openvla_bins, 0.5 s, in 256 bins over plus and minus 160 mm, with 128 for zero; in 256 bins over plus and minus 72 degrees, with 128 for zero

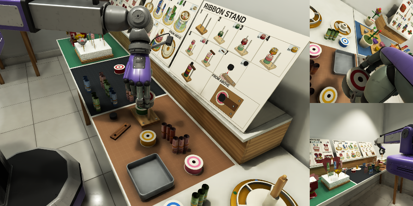R -31 -12 696, 0 79 61, -5 61 -79, 34, tips 16 21 120, 24 74 123, 6 67 122, -8 29 64, -17 31 57. Base. Camera 616, 0 -79 -61

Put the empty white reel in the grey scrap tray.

138 196 76 128 132 131 53 128 129 128 128 128 128 128 127 127 128 128 128 128 128 128 128 128 128
